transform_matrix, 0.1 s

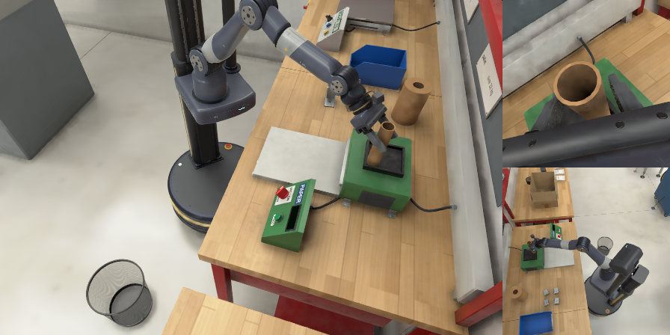R 757 289 1111, 75 31 -58, 38 -92 0, 63. Camera 1186 -395 1831, -56 30 -77, 46 89 1
matrix: 0.540 0.385 0.749 0.757 0.224 -0.923 0.313 0.289 0.812 -0.001 -0.584 1.111; gripper: 0.063

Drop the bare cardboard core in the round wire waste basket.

matrix: 0.542 0.385 0.748 0.757 0.223 -0.923 0.313 0.290 0.810 -0.003 -0.586 1.112; gripper: 0.059
